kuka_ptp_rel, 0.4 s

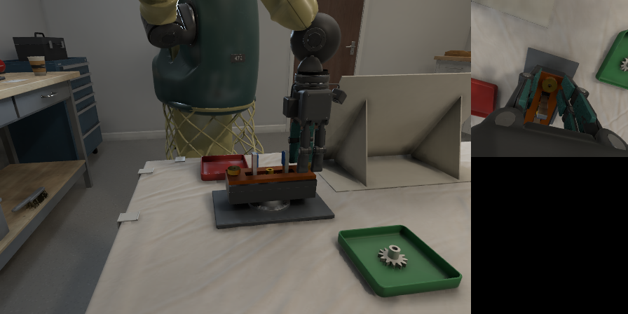R joints 130 16 23 106 -47 -38 156, 725 -151 108, 0 0 -100, 92 -38 0, 40. Torso joints 592. Base. Camera 1126 -552 334, -80 47 -37, 51 86 -1

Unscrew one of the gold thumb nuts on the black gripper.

GRIP(36.4)
